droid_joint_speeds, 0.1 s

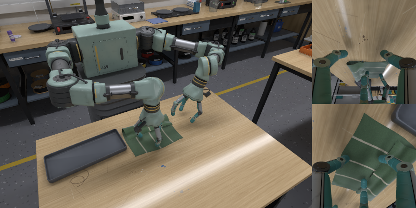R joints 93 9 -95 85 -117 104 45, 498 20 21, -3 1 -100, -100 2 3, 79, tips 0 -48 146, 41 24 146, -41 24 146. L joints 75 54 -69 110 -110 97 53, 462 194 44, -1 -42 -91, 88 43 -21, 89, tips 0 53 147, 45 -26 147, -46 -26 147. Torso joints 284. Base. Camera 1013 -231 628, -70 37 -61, 47 88 0

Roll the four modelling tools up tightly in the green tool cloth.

[-0.02, 0.00, -0.01, -0.02, -0.01, -0.02, 0.00, 0.44, 0.000, 0.000, 0.000, 0.000, 0.000, 0.000, 0.000, 0.000, 0.000, 0.00, 0.00, 0.00, 0.00, 0.00, 0.00, 0.00, 0.37, 0.000, 0.000, 0.000, 0.000, 0.000, 0.000, 0.000, 0.000, 0.000, 0.000, 0.000, 0.000, 0.00]
